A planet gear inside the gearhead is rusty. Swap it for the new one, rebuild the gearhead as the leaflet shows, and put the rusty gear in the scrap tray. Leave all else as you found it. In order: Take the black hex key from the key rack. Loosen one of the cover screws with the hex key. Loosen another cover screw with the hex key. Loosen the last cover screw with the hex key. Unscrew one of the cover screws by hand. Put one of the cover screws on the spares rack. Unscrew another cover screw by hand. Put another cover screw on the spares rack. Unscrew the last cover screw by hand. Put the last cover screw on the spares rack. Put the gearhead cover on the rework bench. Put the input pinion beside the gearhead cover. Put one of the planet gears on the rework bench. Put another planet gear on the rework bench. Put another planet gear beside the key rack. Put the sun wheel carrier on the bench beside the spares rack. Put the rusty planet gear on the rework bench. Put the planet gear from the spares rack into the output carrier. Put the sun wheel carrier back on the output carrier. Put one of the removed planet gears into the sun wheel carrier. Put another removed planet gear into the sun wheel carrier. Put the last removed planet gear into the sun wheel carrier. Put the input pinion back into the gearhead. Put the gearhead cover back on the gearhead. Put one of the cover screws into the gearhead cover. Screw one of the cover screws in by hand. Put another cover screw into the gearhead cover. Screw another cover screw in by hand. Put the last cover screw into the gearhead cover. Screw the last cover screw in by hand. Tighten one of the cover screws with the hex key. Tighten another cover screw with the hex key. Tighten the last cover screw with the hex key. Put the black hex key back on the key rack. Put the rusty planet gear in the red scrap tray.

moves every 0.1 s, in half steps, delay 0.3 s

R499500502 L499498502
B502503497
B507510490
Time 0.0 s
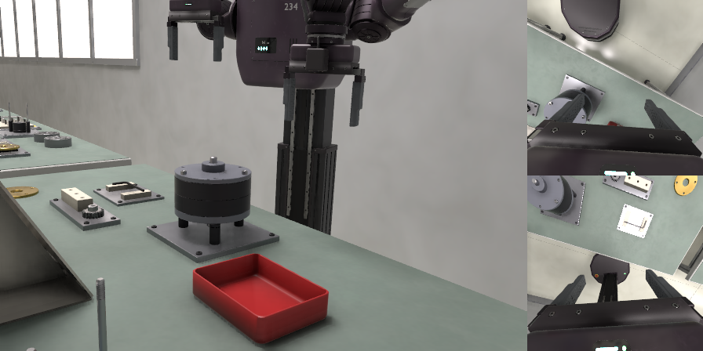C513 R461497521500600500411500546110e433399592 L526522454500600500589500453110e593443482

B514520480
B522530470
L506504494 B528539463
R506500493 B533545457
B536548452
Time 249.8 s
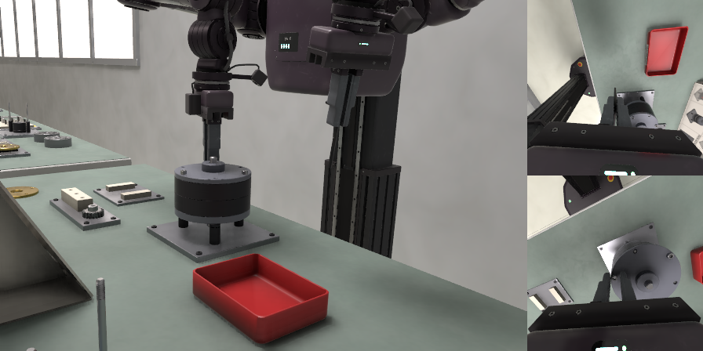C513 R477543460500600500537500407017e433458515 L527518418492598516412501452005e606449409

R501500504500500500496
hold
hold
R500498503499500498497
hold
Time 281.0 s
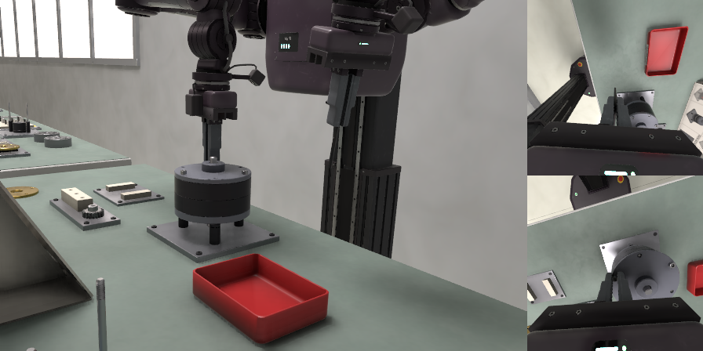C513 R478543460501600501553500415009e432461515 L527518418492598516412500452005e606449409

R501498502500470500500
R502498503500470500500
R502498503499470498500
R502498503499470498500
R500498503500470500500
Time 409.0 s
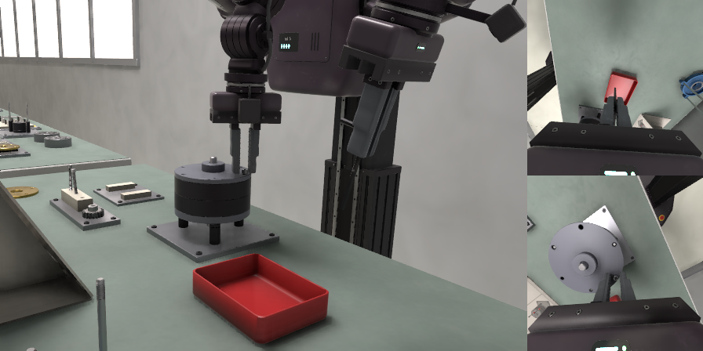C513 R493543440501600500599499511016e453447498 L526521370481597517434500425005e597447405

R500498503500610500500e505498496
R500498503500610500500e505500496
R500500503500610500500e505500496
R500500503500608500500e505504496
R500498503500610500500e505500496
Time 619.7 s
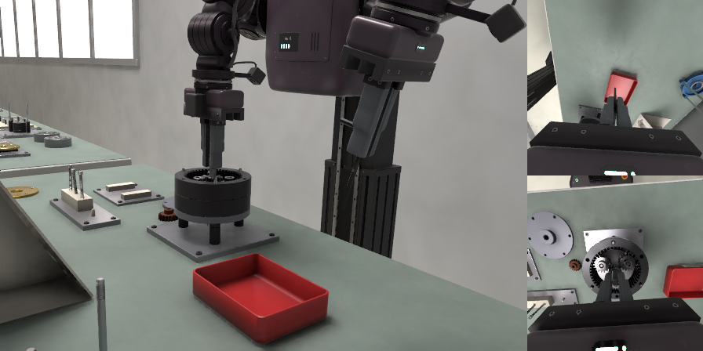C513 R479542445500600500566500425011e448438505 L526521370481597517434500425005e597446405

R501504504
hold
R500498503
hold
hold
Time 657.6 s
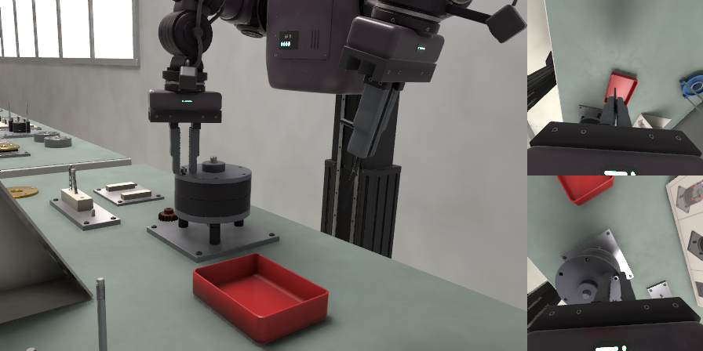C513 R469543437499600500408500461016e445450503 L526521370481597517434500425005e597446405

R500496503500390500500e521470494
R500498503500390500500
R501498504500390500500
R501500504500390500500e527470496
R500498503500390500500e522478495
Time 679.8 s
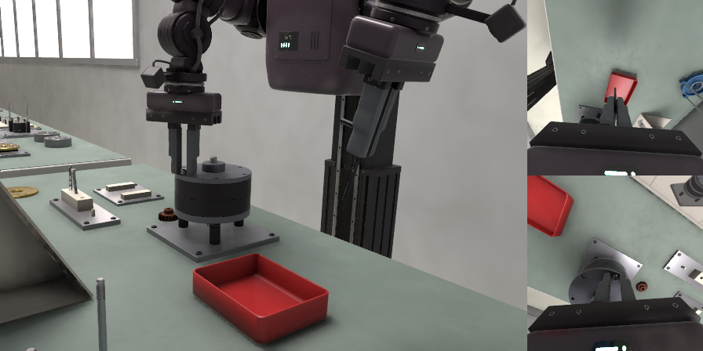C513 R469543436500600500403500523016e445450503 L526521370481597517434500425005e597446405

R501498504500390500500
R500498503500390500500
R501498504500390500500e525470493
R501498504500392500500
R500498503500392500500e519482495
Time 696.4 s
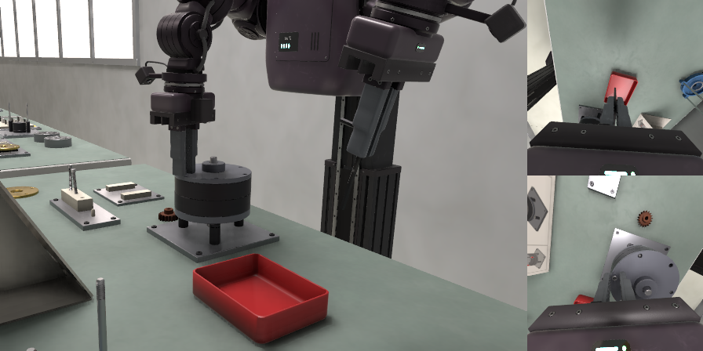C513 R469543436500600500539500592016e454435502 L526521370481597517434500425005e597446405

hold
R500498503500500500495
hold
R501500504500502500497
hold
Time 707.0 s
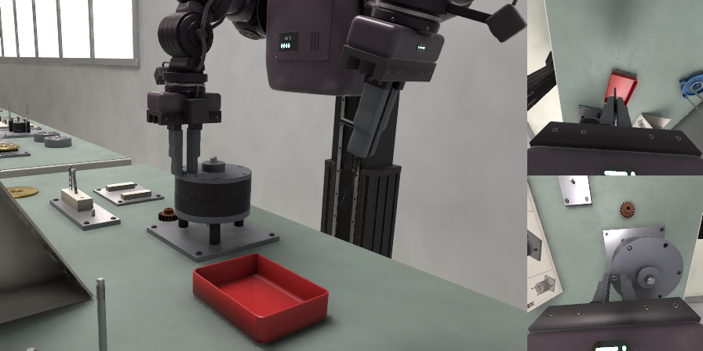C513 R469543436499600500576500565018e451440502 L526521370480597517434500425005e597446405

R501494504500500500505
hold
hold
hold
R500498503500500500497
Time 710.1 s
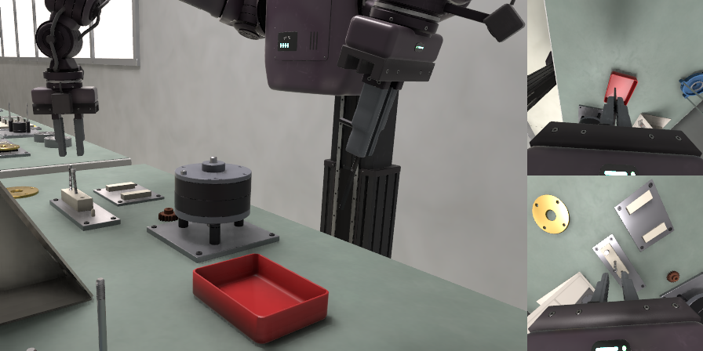C513 R407545476503600505598496519022e425445539 L526521370481597517434500425005e597446405

R501512504e498520494
R501506504
hold
hold
hold
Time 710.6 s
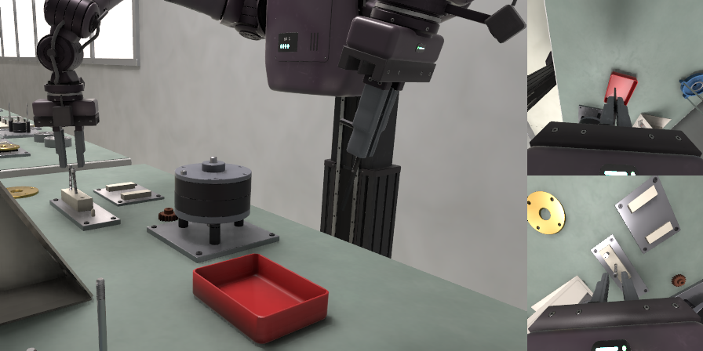C513 R407551477503600505598496518022e424449539 L526521370481597517434500425005e597447405

R501500502500500500503
R501502502503500500500
R502504503504500502497
R502506503
R502508503
R501508504
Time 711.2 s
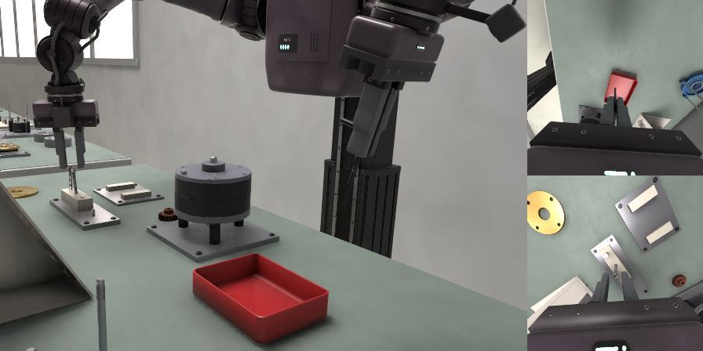C513 R407551477503600506598496518022e424449538 L526521370481597517434500425005e597447405

R501506504
hold
hold
hold
hold
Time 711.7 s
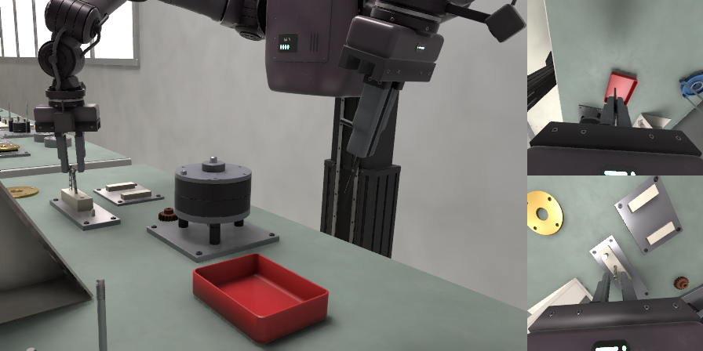C513 R407554477502600507598497518019e424450537 L526521370481597517434500425005e597447405

hold
R501498504500500500481
hold
hold
hold
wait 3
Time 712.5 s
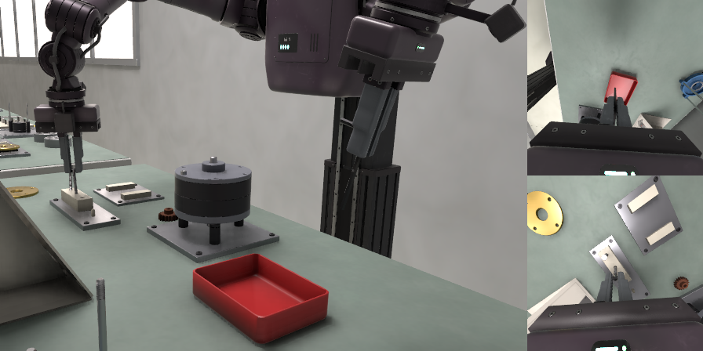C513 R407554477502600507598497518009e424450537 L526521370481597517434500425005e597447405

hold
R501498504497500500500
R501494504496500501500
R502490506494500502500
R502488506491500502500
R502484506491500502500
R501480504
R501476504
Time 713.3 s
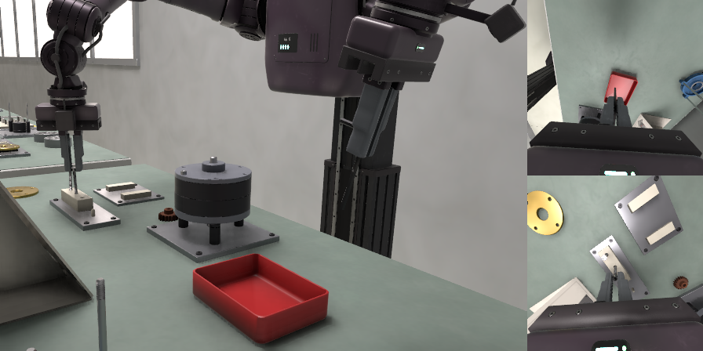C513 R407553477501600505598498518009e424450540 L526521370481597517434500425005e597447405

R502474503500498500500
R506468498
R512460496500496500500
R523444487500490500500
R533432481500486500500
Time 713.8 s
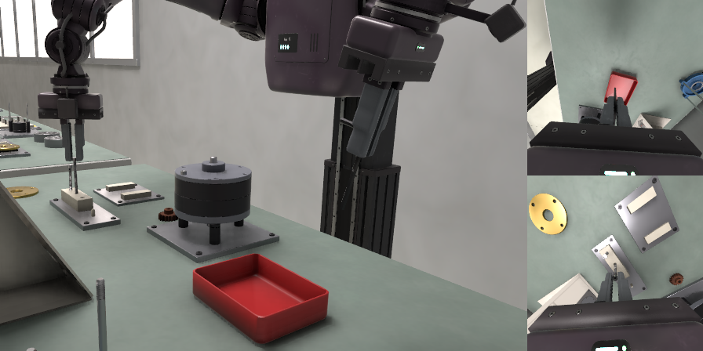C513 R408547478500600501598500519009e424447545 L526521370481597517434500425005e597447405

R539426479500484500500
R542432479500484500500
R552448476500480500500
R564464472500476497500
R573472470502476499500
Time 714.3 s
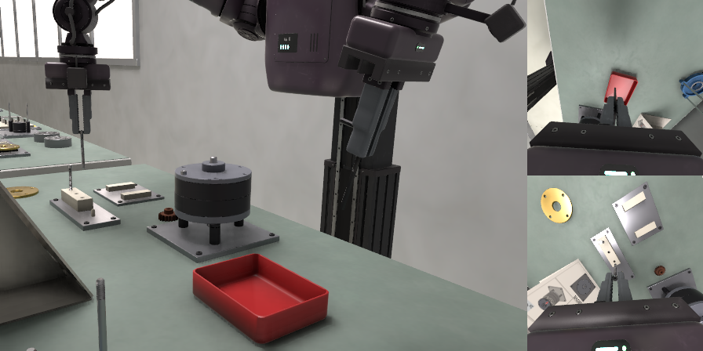C513 R414532473500600500596500528009e426439544 L526521370481597517434500425005e597447405

R575474468500476500500e524468463
R575474468499474498500e531458462
R576472470499474498500
R574474471500474500500
R573474470500474500500
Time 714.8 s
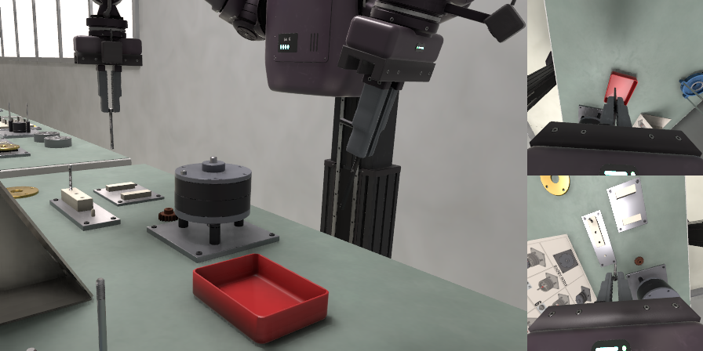C513 R430522466500600501589499546009e431432537 L526521370481597517434500425005e597447405

R576482470499474498500
R576490470499474498500
R579494470500472500500
R580498472500470500500
R580500472499470498500
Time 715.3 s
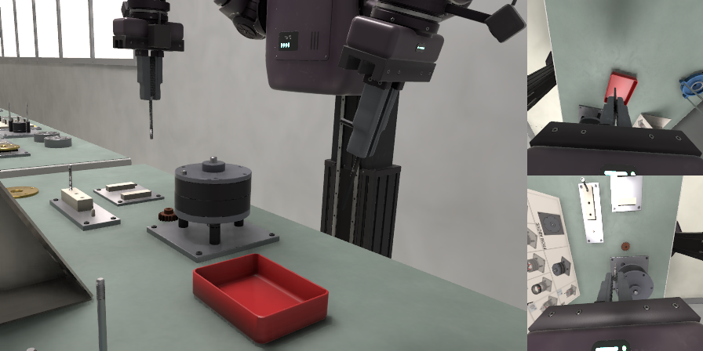C513 R453515456500600501573499569009e439425527 L526521370481597517434500425005e597446405

R580500472499470498500
R580502472500472500500
R577502472497472500500
R568510476499474498500
R556518483500480500500
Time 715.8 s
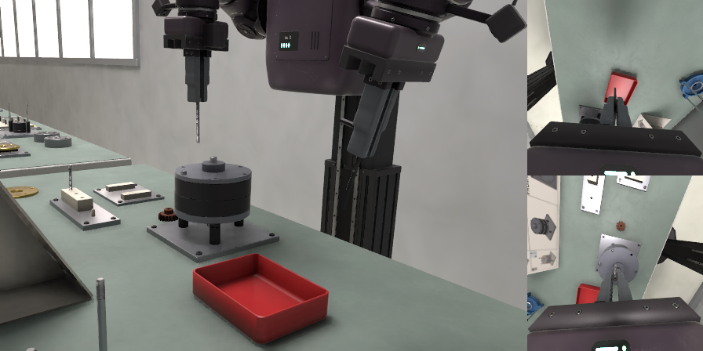C513 R473514448500600501553499585009e449424515 L526521370481597517434500425005e597446405

R539524492500486500500
R526526497499490498500
R512524503
R504520505
R500514503
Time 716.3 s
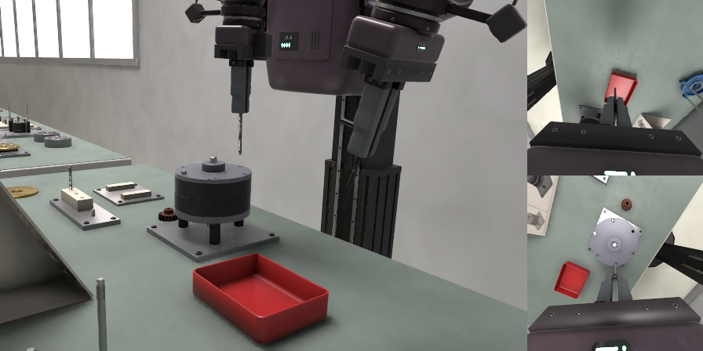C513 R492518440500600501531499595009e459426505 L526521370480597517434500425005e597446405

R500510503
hold
R501500504
hold
hold
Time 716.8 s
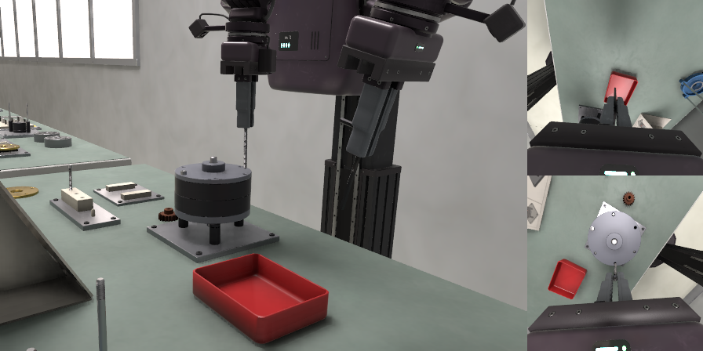C513 R493524440501600501529499596009e458428503 L526521370481597517434500425005e597446405

hold
R500500503
R500502500
R501504502
R500506503
hold
R501502504
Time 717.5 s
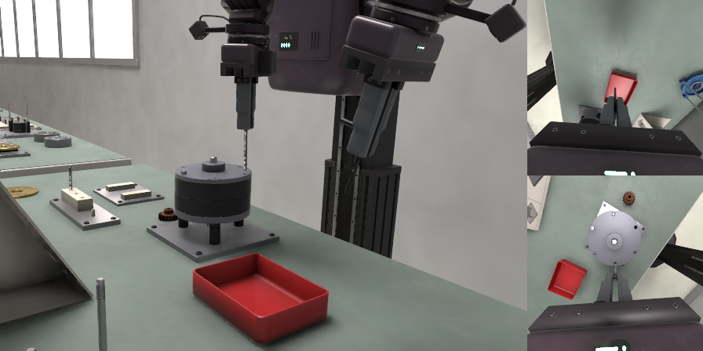C513 R494524440501600501529499596009e459429503 L526521370481597517434500425005e597446405

R501502504
R501504504
R501504504
R500504503
R500502503
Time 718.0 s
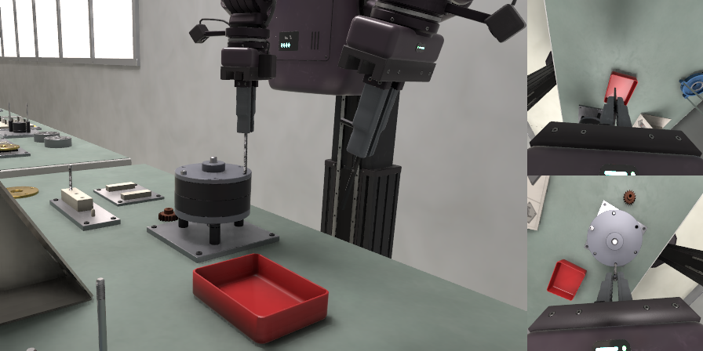C513 R494526440501600501529499596009e458429502 L526521370481597517434500425005e597446405

R501502504
R501504504
hold
hold
hold
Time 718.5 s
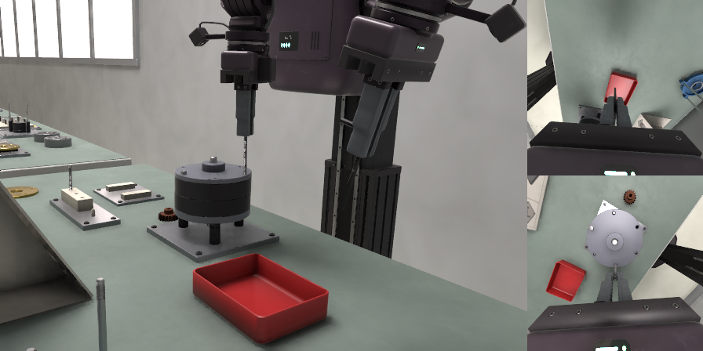C513 R494527440501600501529499596009e458430502 L526521370481597517434500425005e597446405

R500502503
R500506503
R502510503
R502510503
R500510503
R500510503
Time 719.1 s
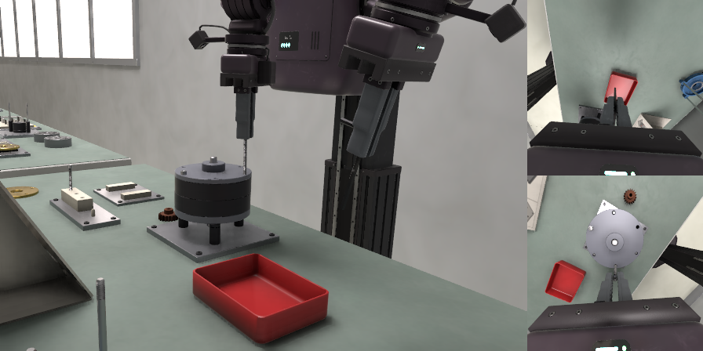C513 R493528440501600501529499596009e458431502 L526521370481597517434500425005e597446405

R501510504
R501508504498500501500
R500508503
R500510503
R500510503
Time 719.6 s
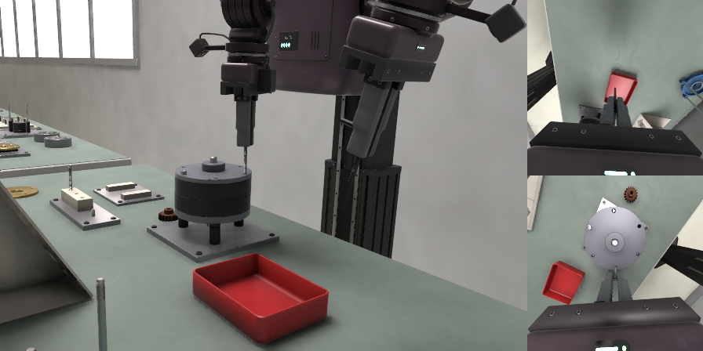C513 R494531440501600501529499596009e458433501 L526521370481597517434500425005e597446405

R501510504
R501510504
R500510503
R500510503
R500510503
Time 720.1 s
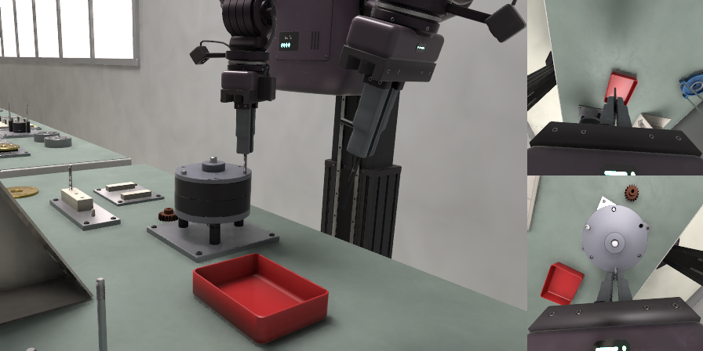C513 R494534440500600500529500596009e458434500 L526521370481597517434500425005e597446405

R500510503
R500510503
R500510503
R500510503
R500510503
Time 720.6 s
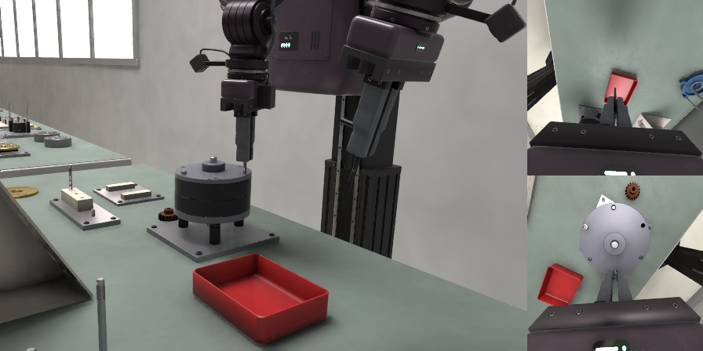C513 R494538440500600500529500596009e458436499 L526521370481597517434500425005e597446405

R500510503
R500508503
R500504503
R501502502
R501502502
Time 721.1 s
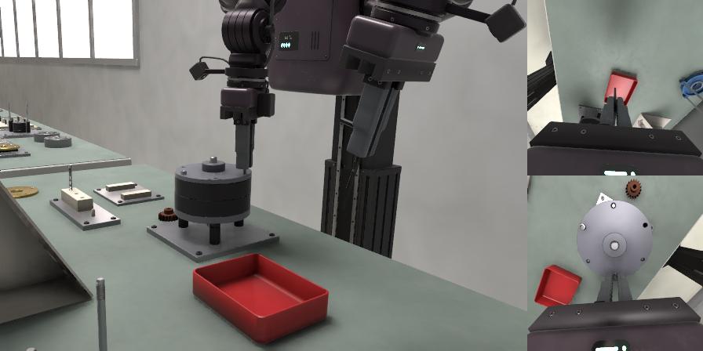C513 R494540440500600500529500596009e458438498 L526521370481597517434500425005e597446405

R500502503
R500498503500500500500
R501496502500500500500
hold
hold
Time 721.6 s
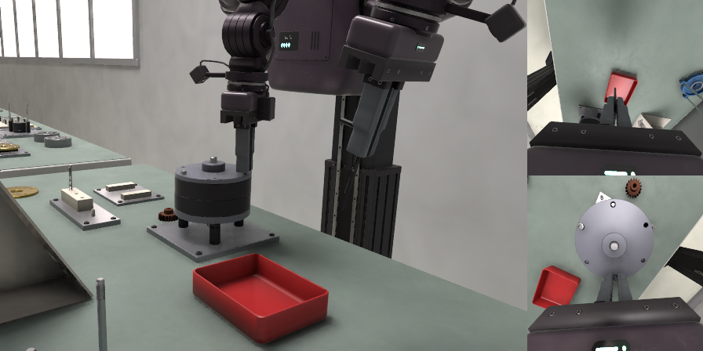C513 R494542440500600501529499596009e458438498 L526521370481597517434500425005e597446405

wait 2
R501496502499500498504
R500498503497510500500
R500500503498526501500
R500502503500548500500
R501502502500572500500
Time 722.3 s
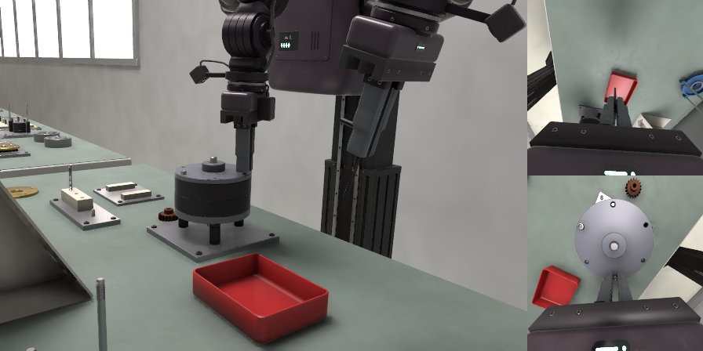C513 R494542440500600501529499596009e458438498 L526521370481597517434500425005e597446405

R500502503500588500500
R500502500500592500500
R500500500500592500500
R500500500498592501500
R498500501498592501500
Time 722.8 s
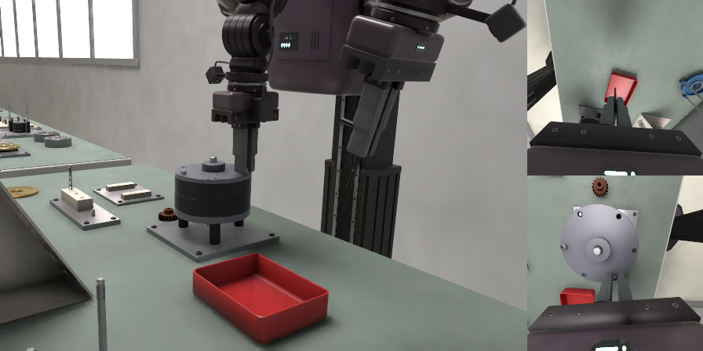C513 R494542440500600501574499568009e455443498 L526521370480597517434500425005e597446405

R498500501498592501500
R498500501498592501500
R498500501498592501500
R498500501500592500500
R498500501500592500500
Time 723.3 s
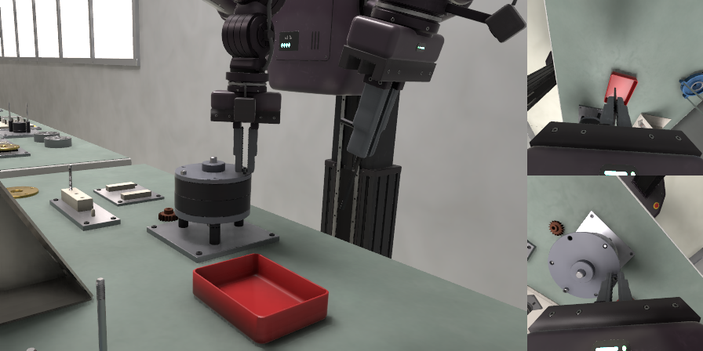C513 R494542440500600501599500487009e452451497 L526521370481597517434500425005e597446405

R498500501498592501500
R498500501498592501500
R498500501500592500500
R498500501500592500500
R498500501498592501500
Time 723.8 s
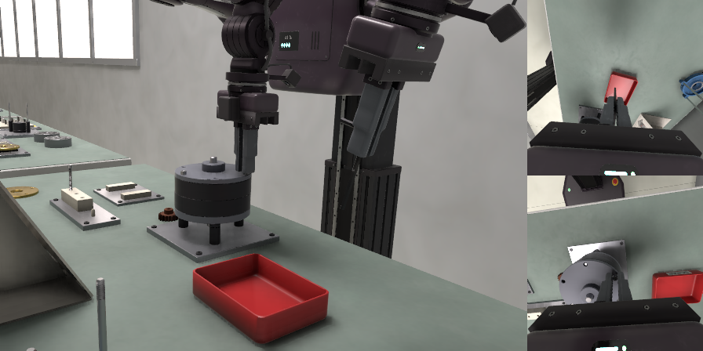C513 R494542440500600501554500416009e450458497 L526521370481597517434500425005e597446405

R498500501498592501500
R498500501500592500500
R498500501500592500500
R498500501500592500500
R498500501498592501500
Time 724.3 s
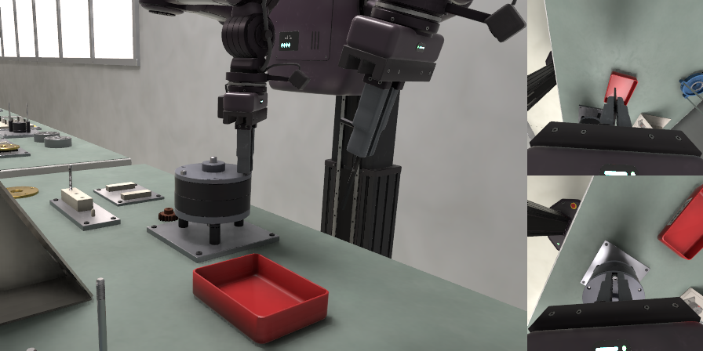C513 R494542440500600500470500405009e450462497 L526521370480597517434500425005e597446405

R500500503500592503500
R500500503500592500500
R500500503500592500500
R500500503500592500500
R500500503500580500500
